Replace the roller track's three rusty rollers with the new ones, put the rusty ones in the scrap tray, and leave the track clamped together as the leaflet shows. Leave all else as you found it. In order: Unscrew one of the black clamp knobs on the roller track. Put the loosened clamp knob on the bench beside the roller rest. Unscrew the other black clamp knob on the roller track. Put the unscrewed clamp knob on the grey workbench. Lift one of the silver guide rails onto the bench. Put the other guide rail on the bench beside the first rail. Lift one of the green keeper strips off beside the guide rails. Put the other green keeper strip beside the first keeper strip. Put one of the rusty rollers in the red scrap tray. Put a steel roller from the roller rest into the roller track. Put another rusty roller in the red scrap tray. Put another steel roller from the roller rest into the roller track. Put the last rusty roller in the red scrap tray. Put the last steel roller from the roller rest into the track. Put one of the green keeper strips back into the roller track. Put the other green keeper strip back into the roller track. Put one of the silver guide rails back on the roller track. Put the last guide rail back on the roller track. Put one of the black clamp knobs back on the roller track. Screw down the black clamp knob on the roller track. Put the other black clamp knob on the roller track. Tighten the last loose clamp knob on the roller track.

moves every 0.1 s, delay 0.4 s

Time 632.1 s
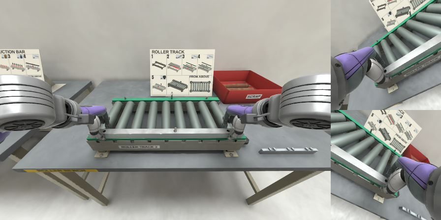C538 R550571312500600500500500600014t516527624i516567625m507544564r490543556e617523250 L445570312501600500500500400014t515473624i515433626m507455563r490457556e376530254 E500539

Rr500499503 Lr500501503
Ri499500500
Rm500500501
hold
hold
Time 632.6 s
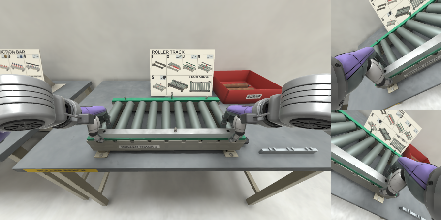C538 R550571312500600500500500600024t515519624i516574625m506543573r490541564e617523250 L445570312501600500500500400025t515481624i515426626m507456573r490459564e376530254 E500539

R500497500 L500498500
R500495500 L500495499
R500491500 L500491499
R500487500 L500488500
R500484500 L500484501
R500481502 L500481503
R500481510 L500481510
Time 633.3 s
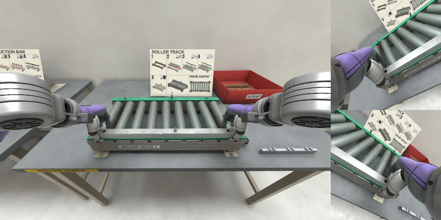C538 R550569312500600500500500600024t515520624i515574625m506543574r490540566e617523250 L445569312501600500500500400025t515481624i515426626m507456574r490460566e376530254 E500539

R500483518 L501483518
R500491524 L500491525
R500496528 L499496528
R500500529e492496515 L499499528
R499500529 L500500529
